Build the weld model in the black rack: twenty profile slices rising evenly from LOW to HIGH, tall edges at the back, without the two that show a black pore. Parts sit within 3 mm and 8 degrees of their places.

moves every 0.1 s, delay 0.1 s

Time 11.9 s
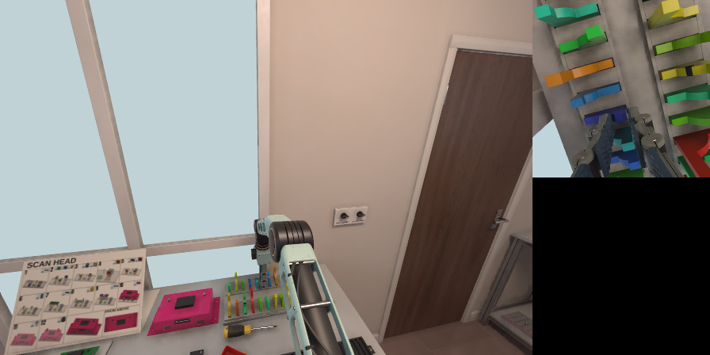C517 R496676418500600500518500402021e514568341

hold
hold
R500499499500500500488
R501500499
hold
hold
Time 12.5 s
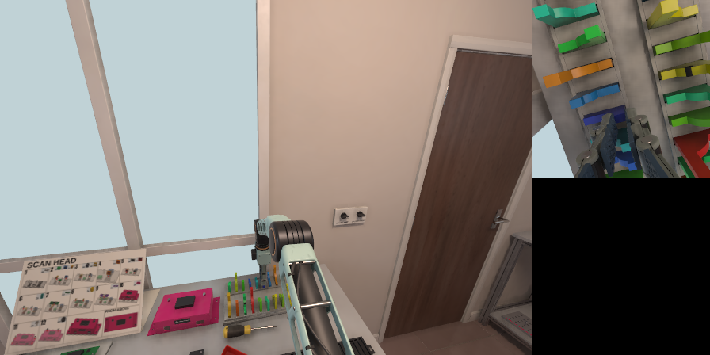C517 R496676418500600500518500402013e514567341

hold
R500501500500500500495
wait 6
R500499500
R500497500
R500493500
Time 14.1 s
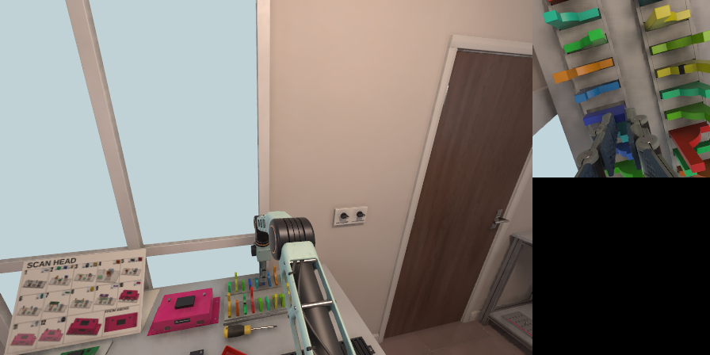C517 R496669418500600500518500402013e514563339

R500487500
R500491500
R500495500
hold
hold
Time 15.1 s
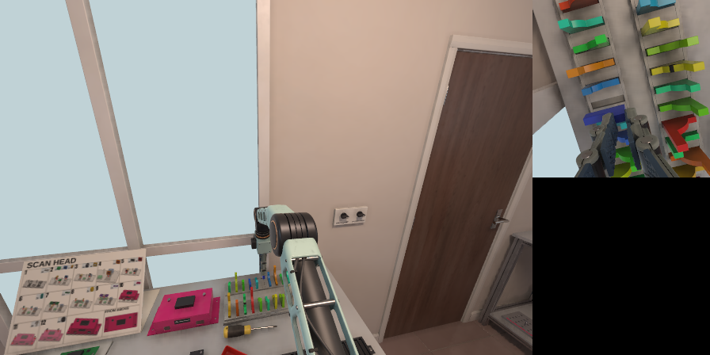C517 R496660418500600500521500402013e515560337

R502482487500484500500
R502488486499482500500
R502493486499482499500
R502496486499482500500e509488492
R502497486500482500500
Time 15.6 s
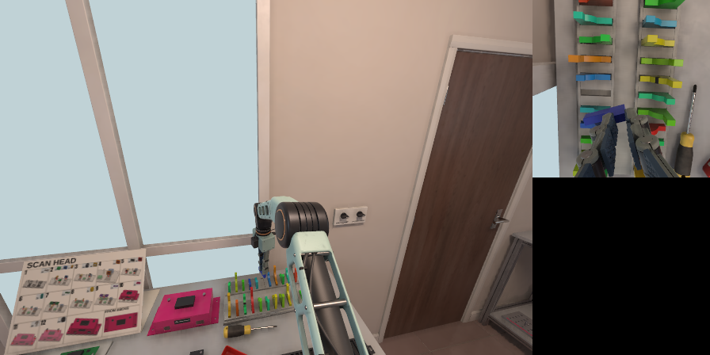C517 R497653410500600500553500415013e519550331

R502497486500482500500
R502498486499482500500
R502499485499482500500
R503500486500482500500
R503500486500482500500
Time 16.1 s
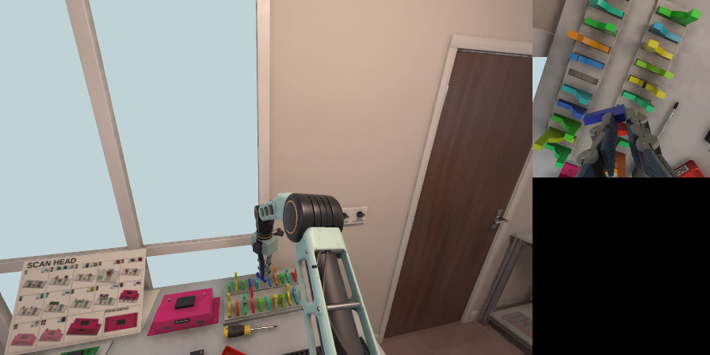C517 R499652402500600500579500438013e522543326

R502500485499482500500
R502500486499482500500
R502500486500482500500
R502500486500483500500
R502500486500482500500
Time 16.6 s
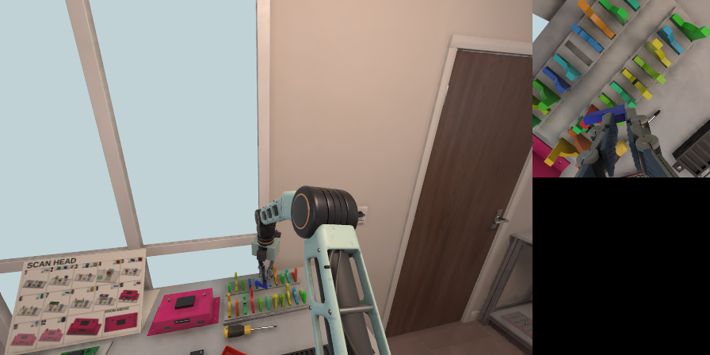C517 R500652394500600500595500469013e526539322

R502500486499482500500e510494493
R502500486499482500500
R503500486500482500500
R502500485500482500500
R502499485500482500500
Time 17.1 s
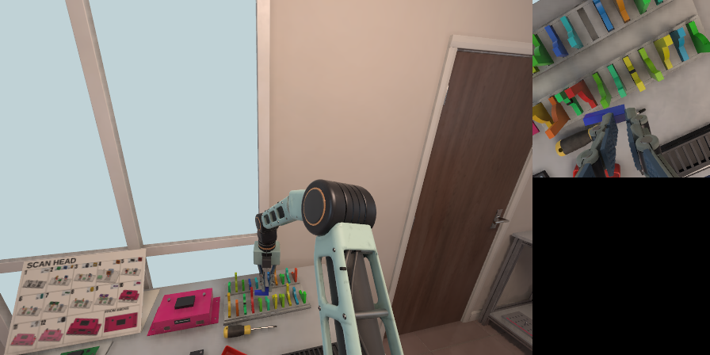C517 R501652386500600500600500503013e530535317

R502500486499482500500
R503500487499482500500
R502500486499482500500
R502500486500482500500
R502500486500482500500
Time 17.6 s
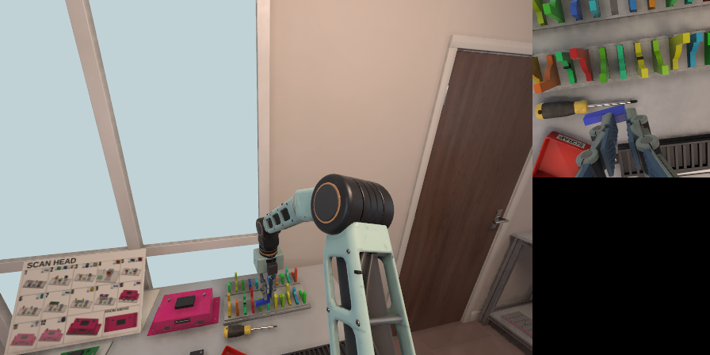C517 R502652378500600500593500537013e533532313

R502501486500483500500
R502501486500482500500
R502501486499482500500
R502501486499482500500
R503502486500482500500
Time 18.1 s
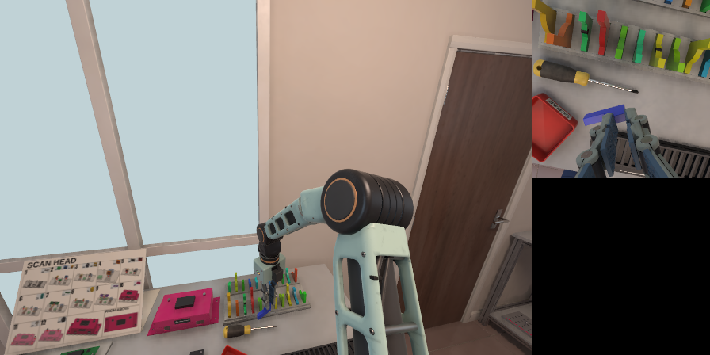C517 R503652371500600500577500564013e535530309

R502502486500483500500
R501502486500482500500e508497494
R501503486499482500500
R503503486499482500500
R503504486500482500500
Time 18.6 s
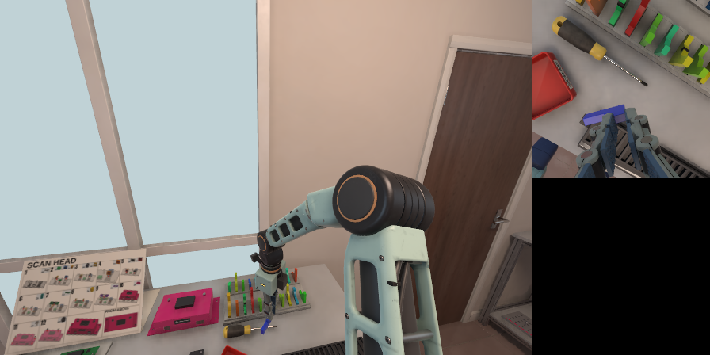C517 R505654362500600500547500588013e539527305

R502504486500482500500
R502505485500482500500
R502506485500482500500
R502507485500482500500
R501509486499482500500
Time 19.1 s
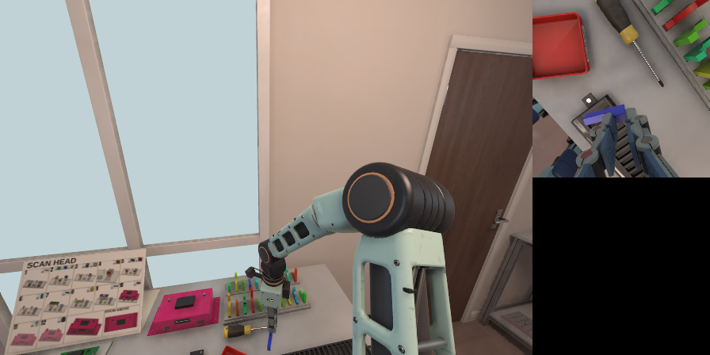C517 R506657354500600501515499599013e541526302

R502512486499482500500
R503515487500483500500
R502520489500485500500
R501525491500488500500
R501522495500494500500
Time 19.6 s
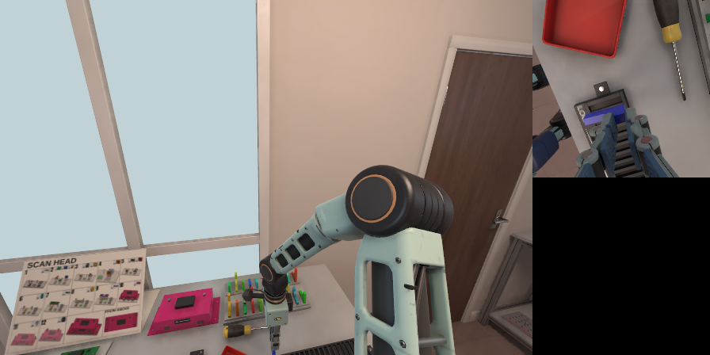C517 R507667348500600500485500599013e543529306

R500515498
R500507499
hold
hold
hold
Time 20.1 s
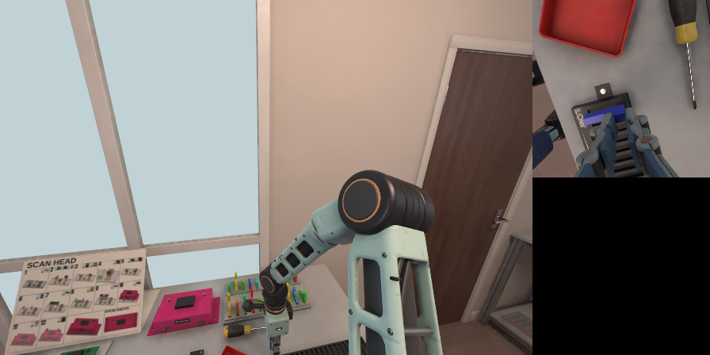C517 R507671347500600500483500599013e542530309

hold
R500501500
R500502500
R500504501
R500504501500499501500
R500503500
R500503500
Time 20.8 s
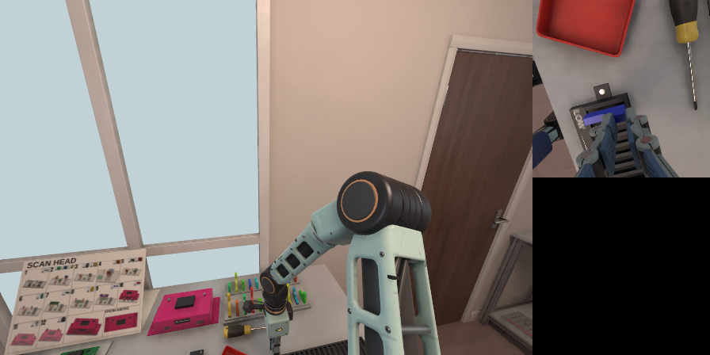C517 R507672348499600500483500598013e543531310

R499502500
hold
hold
hold
hold
R500501500500500499500
